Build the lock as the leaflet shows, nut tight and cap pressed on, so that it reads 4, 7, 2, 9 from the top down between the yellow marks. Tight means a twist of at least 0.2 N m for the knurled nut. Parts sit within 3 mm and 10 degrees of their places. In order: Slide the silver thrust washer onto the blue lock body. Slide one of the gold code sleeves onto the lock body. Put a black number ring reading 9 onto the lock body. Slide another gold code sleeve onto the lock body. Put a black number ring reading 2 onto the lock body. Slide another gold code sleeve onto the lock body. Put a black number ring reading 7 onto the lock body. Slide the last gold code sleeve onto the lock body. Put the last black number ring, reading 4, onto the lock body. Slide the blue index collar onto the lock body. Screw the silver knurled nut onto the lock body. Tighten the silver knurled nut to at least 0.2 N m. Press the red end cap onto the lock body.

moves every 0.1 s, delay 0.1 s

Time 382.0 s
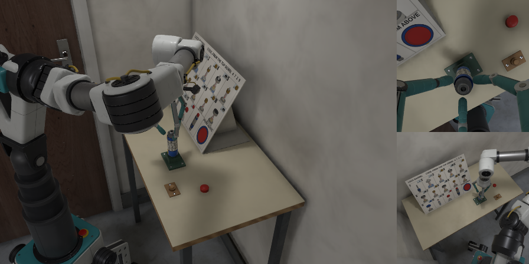C538 R480688493500600498453498412038t500475699i522513699m478512699e469602403

R499499500500444500500
R498499500500454500500
R498499500500470500500e500508498
hold
hold
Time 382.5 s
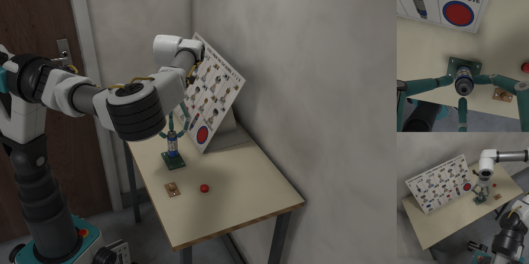C538 R478688492501600498512498401038t500475699i522513699m478512699e470606402

hold
hold
R499499500
R500499499
hold
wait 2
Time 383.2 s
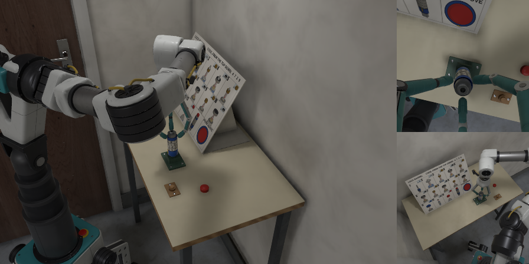C538 R479688492501600498512498401038t500475699i522513699m478512699e470606402

Rt500502500i498499500m502499500
Rt500504500i496498500m504498500
Rt500504500i496498500m504498500
Rt500504500i496498500m504498500
Rt500503499i495497498m505497498
Rt500514495i482489493m518489493
